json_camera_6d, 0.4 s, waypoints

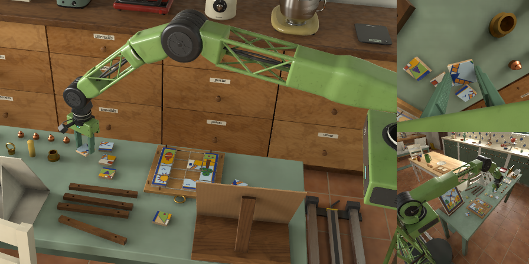R -409 62 1937, -5 81 59, -83 -36 42, 49. Base. Camera 1262, 5 -81 -59
{"arm": {"position": [-0.409, 0.062, 1.937], "rotation": [-0.550, 0.471, -0.690, -0.834, -0.359, 0.419], "gripper": 0.049}, "base": [0.000, 0.000, 0.000]}

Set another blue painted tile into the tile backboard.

{"arm": {"position": [-0.342, 0.073, 1.928], "rotation": [-0.860, 0.266, -0.436, -0.508, -0.532, 0.678], "gripper": 0.043}, "base": [0.000, 0.000, 0.000]}
